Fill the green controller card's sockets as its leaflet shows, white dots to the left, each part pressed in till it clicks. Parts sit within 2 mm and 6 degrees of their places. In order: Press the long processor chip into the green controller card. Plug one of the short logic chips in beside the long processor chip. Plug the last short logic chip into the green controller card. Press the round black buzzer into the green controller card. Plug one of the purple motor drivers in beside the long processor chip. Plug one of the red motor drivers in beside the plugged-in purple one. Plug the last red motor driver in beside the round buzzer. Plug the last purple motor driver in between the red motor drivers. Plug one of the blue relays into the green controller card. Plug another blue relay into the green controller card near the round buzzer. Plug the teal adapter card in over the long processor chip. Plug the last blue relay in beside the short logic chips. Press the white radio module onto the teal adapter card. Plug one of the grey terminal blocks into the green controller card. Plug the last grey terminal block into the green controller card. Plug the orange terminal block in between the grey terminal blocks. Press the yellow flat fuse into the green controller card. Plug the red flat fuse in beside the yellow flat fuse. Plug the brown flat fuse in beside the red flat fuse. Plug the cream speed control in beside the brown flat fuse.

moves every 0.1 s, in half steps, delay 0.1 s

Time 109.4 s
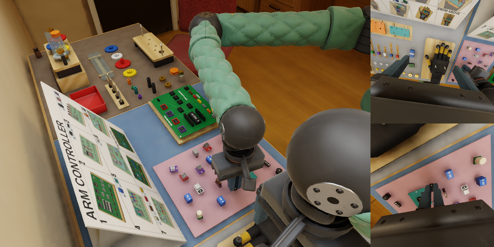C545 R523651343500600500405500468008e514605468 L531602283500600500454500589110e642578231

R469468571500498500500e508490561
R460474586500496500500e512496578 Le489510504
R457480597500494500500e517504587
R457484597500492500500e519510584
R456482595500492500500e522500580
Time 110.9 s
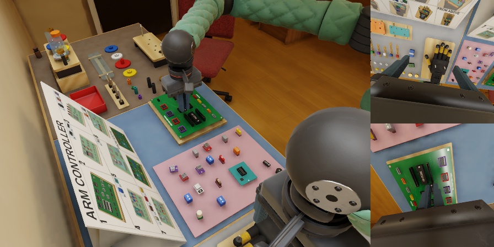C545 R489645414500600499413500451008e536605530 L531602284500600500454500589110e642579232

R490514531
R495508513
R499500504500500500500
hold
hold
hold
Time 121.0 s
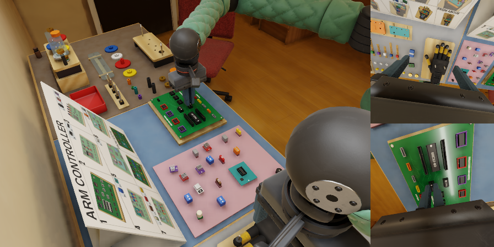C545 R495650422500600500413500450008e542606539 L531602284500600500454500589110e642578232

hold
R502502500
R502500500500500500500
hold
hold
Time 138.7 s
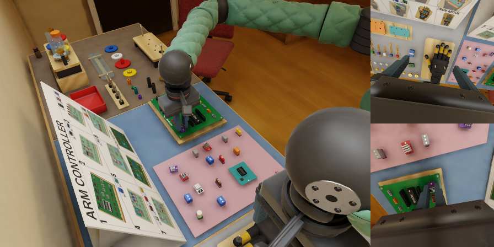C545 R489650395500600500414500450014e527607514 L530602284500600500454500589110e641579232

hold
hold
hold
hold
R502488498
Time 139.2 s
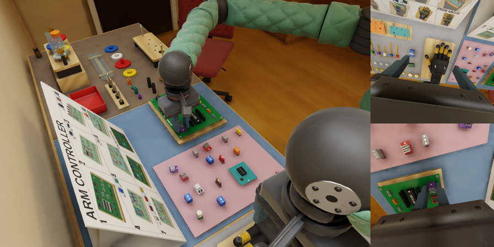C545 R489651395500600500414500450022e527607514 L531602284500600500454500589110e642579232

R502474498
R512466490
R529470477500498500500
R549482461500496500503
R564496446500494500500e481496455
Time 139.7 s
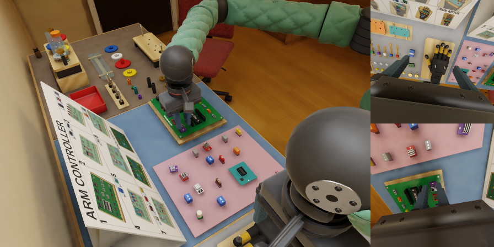C545 R491646393500600500414500449022e526606513 L531602284500600500454500589110e642579232

R567508440500494500500
R560512447500492500500
R547514461500492500500
R530516475
R517514487
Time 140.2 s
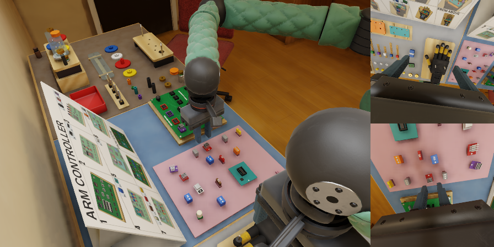C545 R506648380500600500417500444025e522606503 L530602284500600500454500589110e641579232

hold
hold
hold
R502504500500498500500e497500493 Le489500502
R500512500
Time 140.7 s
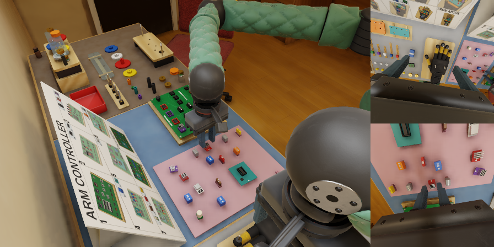C545 R507650378500600500417500444025e522607503 L531602284500600500454500589110e642579232

R502518500
R504520501
R502510500
hold
hold
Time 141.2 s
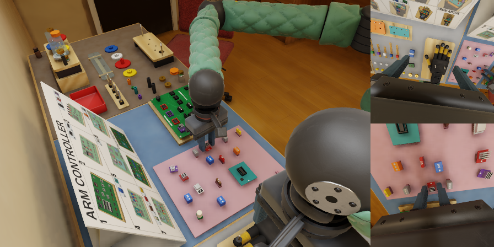C545 R507655379500600500418500443025e522608503 L530602284500600500454500589110e642578232

R502496498500500500483
hold
hold
hold
hold
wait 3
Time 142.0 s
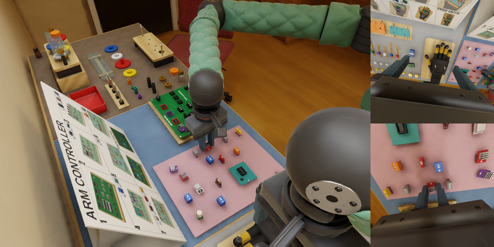C545 R507654379501600500418501443014e522608503 L531602284500600500454500589110e642578232

R502494500
R502482500
R502468502
R492458511
R476454526
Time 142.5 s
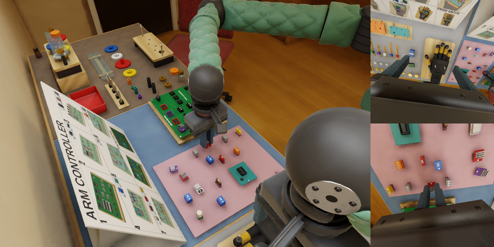C545 R507650379500600500418500443014e522607503 L530602284500600500454500589110e642578232

R458456546500504500500
R442462566500506500500e517486538
R434476574500506502500
R432486574500506502500
R440498565500506500500
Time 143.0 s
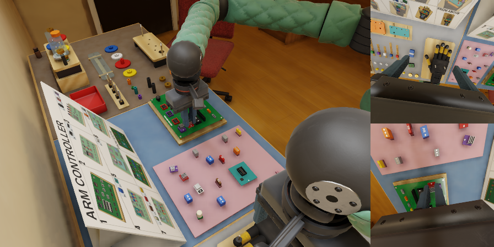C545 R493642394500600500416500446014e526603513 L531602284500600500454500589110e641579232

R450510553502506500500
R468520536
R484520519502502502500
R494512507500502502500
hold
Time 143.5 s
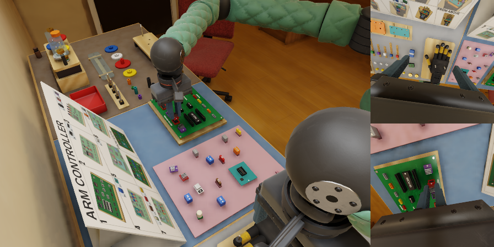C545 R483646404500600500414500449014e530605520 L530602284500600500454500589110e642579232

hold
hold
R504502499
R506508499
R506514501
R504516501
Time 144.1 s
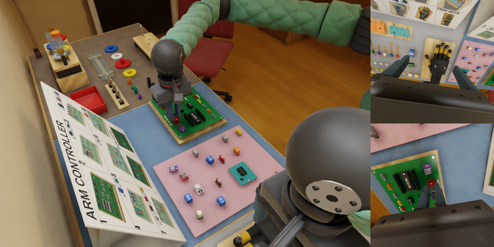C545 R483648404500600500414500450014e530606521 L531602284500600500454500589110e642579232

R504516499
R502512498
R502506498
R504502499
R504500499
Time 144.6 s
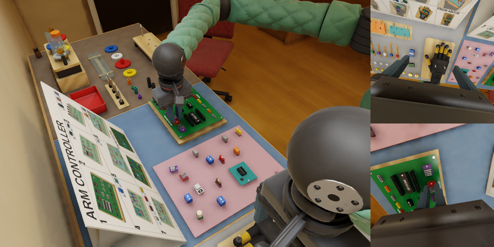C545 R483650404500600500414500450014e530607521 L531602284500600500454500589110e642579232

hold
hold
R504500499500500500515
R504500499500500500509
hold
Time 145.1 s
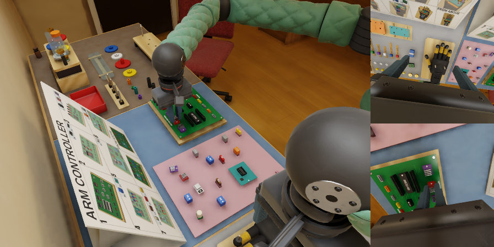C545 R483650404500600500414500450017e530607521 L531602284500600500454500589110e642579232

hold
R502494500
R502482500
R501470494
R506466473
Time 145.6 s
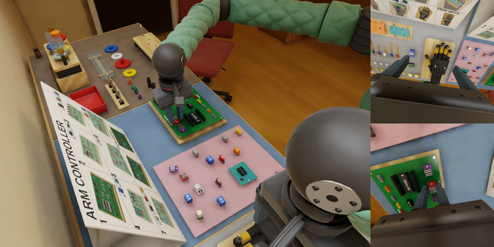C545 R484650404500600500414500450023e530607521 L531602284500600500454500589110e642579232

R511470445500500500506
R515478417e463494423
R514488401e458492406
R516496393500500500497e460496400
R516502391e462502396
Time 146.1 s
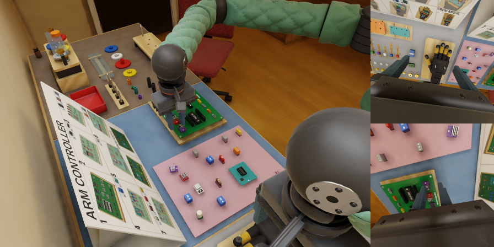C545 R486644386500600500414500450029e522604503 L530602284500600500454500589110e642578231

R516506395500498500500e467510395
R516508395e471506394
R518516404
R515516419
R512518441
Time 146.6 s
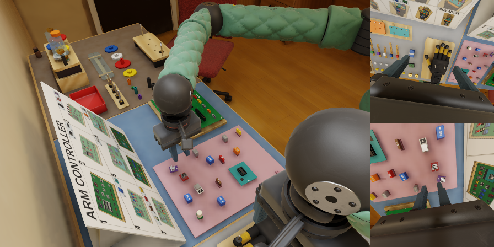C545 R489647360501600501414501449026e516605480 L530602283500600500454500589110e641579232

R509518467
R505510485
hold
hold
hold
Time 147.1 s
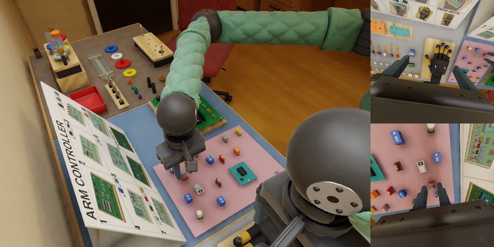C545 R491651353500600500414500449026e515606476 L531602284500600500454500589110e642579232

hold
hold
R502498502
R501498504
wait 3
R502504498
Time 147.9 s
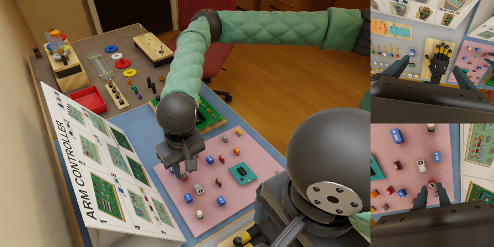C545 R490651353500600500414500449026e515607476 L531602283500600500454500589110e642579232

R502510498500498500500
R502514500
R502514500
R502510500
R502504500500500500482
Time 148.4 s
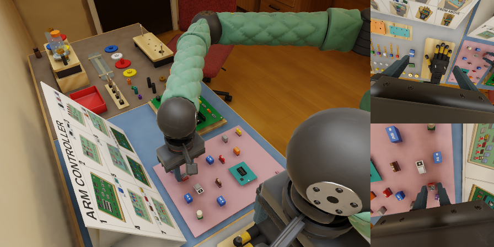C545 R490654353500600500415500448026e515608476 L531602284500600500454500589110e641579232

hold
hold
hold
R502494500
R502482500
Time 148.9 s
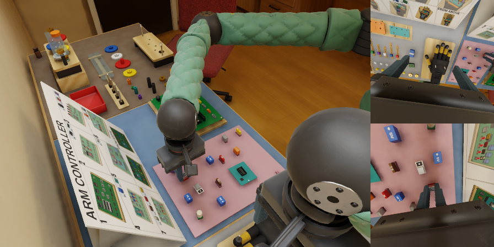C545 R490655353500600500415500448013e515609476 L531602284500600500454500589110e642579232

R502470502
R500466508500508502500
R496470518500516500500
R492474531500530500500
R491478543500544500500e505496526
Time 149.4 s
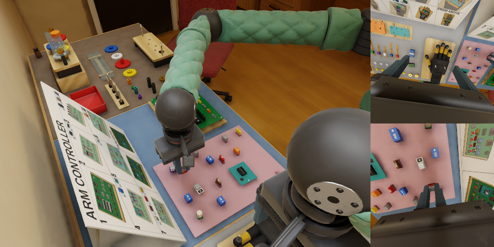C545 R490648356500600500411500455013e515606478 L531602283500600500454500589110e642579232

R489480553500558500500e507492534
R488482557500568500500
R488484559500574500500
R488484559500574500500
R488486557500572500500
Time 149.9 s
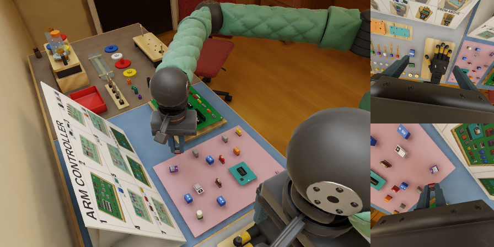C545 R487644370500600500401500511013e518604489 L531602284500600500454500589110e641580232

R488488557500572500500e511498537
R486490558502572500500e511494535
R486490558502572500500e513498537
R488492559500574500500e513504535
R488492559500574500500
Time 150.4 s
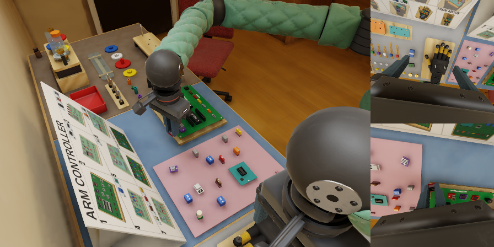C545 R483642385500600500428500570013e522603502 L531602284500600500454500589110e641579232

R488494557500572500500
R488494559500574500500
R487496561500574500500
R488496559500572500500e514500530
R486498558502574500500e516496532
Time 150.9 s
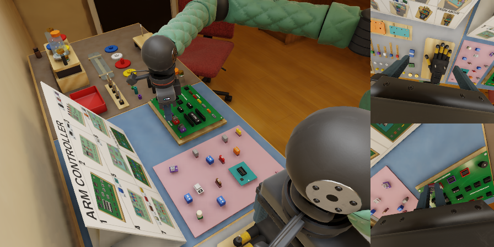C545 R479642400500600500487500599013e527604514 L531602284500600500454500589110e641580232

R488500557502572500500
R488502557500572500500
R489504555500574500500
R490504547500572500500
R491506543502572500500
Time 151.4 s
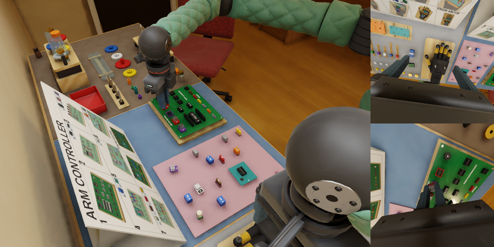C545 R475643414500600500551500586013e533604525 L531602284500600500454500589110e642580232

R493506533502564502500e508500512
R497508526500556502500
R499508516500540502500
R500506510500524500500
R501504504
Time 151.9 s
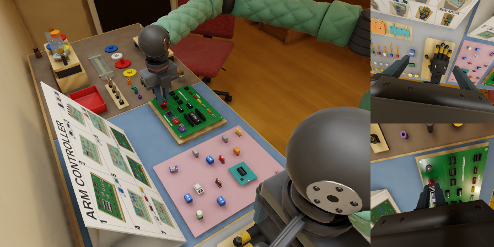C545 R473646422500600500586500552013e536605531 L531602284500600500454500589110e642580232

R502500500
R502496498500500500500
hold
Re494492491 Le489498502
R502502498
R502508498500502500500
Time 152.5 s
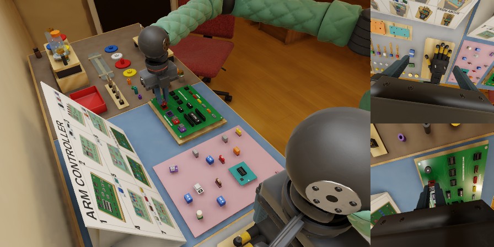C545 R473647422500600500586499550014e537605531 L530602284500600500454500589110e642580232

R502518498
R500514498
R502516500
R504512501
R502506500
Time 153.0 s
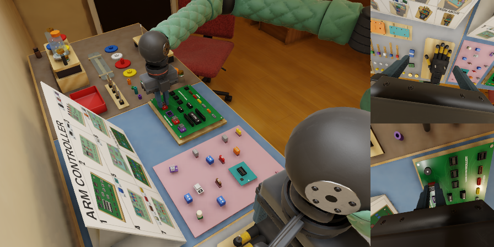C545 R473650422500600500587500550014e537605531 L531602284500600500454500589110e642579232

R502502500
R502500500
R502500500500500500500
hold
hold
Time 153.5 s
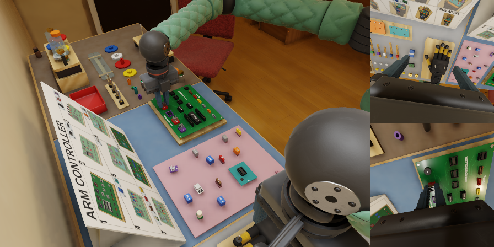C545 R473650422500600500587500550014e537605531 L531602284500600500454500589110e641579232

R502500500500500500514
R502500500500500500509
hold
hold
hold
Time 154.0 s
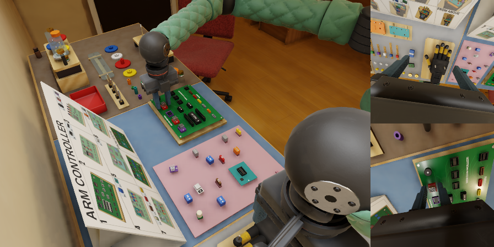C545 R473651422500600500587500550022e537605531 L530602284500600500454501589110e641579232

hold
R502494498
R502482498
R503470495
R508466473500494500500
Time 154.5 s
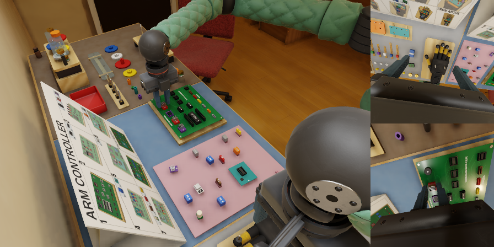C545 R473649422500600500587500550023e537605531 L530602284500600500454500589110e642579231

R511470445500486500506
R515478415502472500500e459490432
R519488400502458500500e452492415
R521494390500442500497e453494411
R522498392500434500500
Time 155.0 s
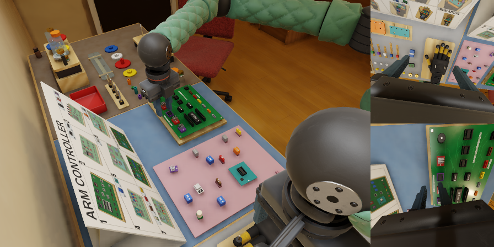C545 R476644403500600501572499569029e530602520 L531602283500600500454500589110e642579232

R520500392500428500500
R520506392500426500500
R518508393498428500500
R519510396498430502500e469508404
R519512406500438502500e474508409
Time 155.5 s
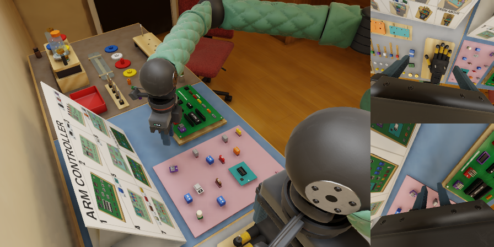C545 R481646373500600500510500600026e519603494 L530602284500600500454500589110e641579232

R519514420500448500500e480508420
R512516443500466500500
R505514464498480500500
R504508482498490500500
hold
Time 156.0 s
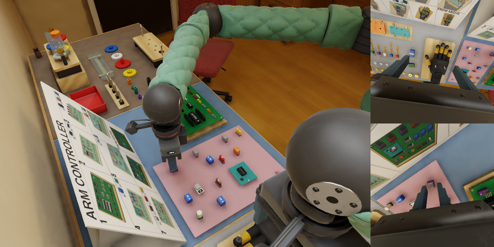C545 R484651360501600500480500598026e516604482 L531602284500600500454500589110e642579232

R502496500500500502500
hold
hold
R502504502
R502510502
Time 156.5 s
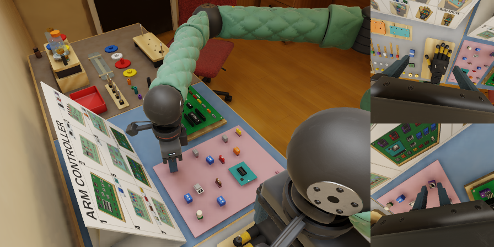C545 R484651360500600500480500598026e516604482 L531602283500600500454500589110e642579232

R502516500
R500514498
R500508498
R502502500500500500482
hold
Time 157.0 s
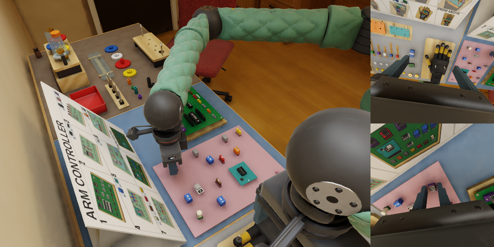C545 R483654360500600500480500598026e516606482 L531602284500600500454500589110e642579232

hold
R502496500
R502494500
R502482500
R501468504500502500500
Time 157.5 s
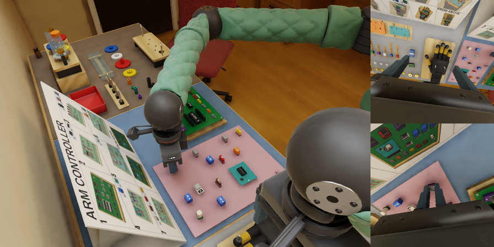C545 R483654360500600500480500598014e516606482 L531602284500600500454500589110e642579232

R499456522500510500500
R496450548500522500500e506482528
R496454579500540500500e513482554
R493462603500558500500
R493474613500572500500
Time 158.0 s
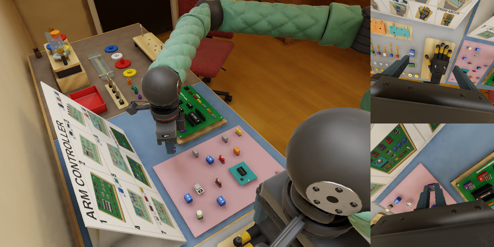C545 R482644372500600500501500600014e518602490 L531602284500600500454500589110e642579232

R492482617500578500500
R493492615500580498500e534502585
R491498611500578498500
R493506603502574500500
R494512589502566500500
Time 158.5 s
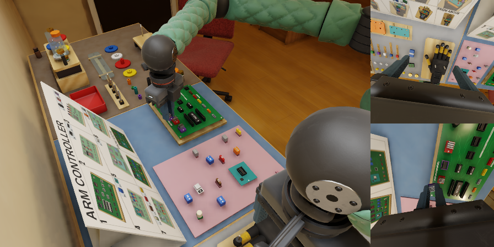C545 R479642403500600500570500571014e529602519 L531602284500600500454500589110e642579232

R497520563502550500500
R499522536500532500500
R501514515500516500500
hold
R502496498
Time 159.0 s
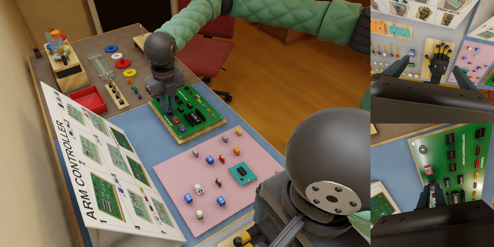C545 R478647413500600500587500550014e534604526 L530602284500600500454500589110e642579232

hold
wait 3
R503494496
hold
hold
hold
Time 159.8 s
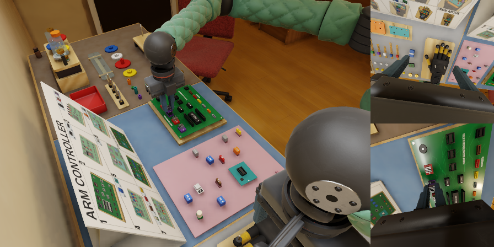C545 R478646412500600500586500550014e533604526 L531602284500600500454500589110e642579232

R504502501
R504508501500502500500
R504514499
R504518499
R504518499
R502516498e495502493
